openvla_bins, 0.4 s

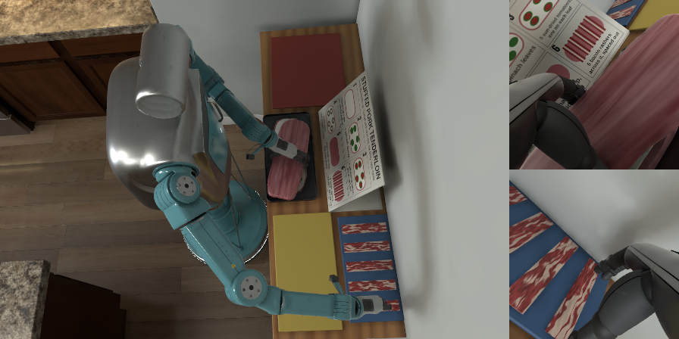R 356 436 1359, 9 39 92, 100 -7 -7, 96, tips 15 -13 123, 21 106 124, 4 106 125. L 131 -36 1598, 20 35 92, -94 -19 28, 96, tips 16 20 118, 21 -112 120, 3 -107 121. Base. Camera 2367, -9 -38 -92

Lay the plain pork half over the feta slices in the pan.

128 128 128 128 128 128 255 128 128 128 128 128 128 128 128 128 127 127 124 126 134 126 255 128 128 128 128 128 128 128 128 128 128 128 128
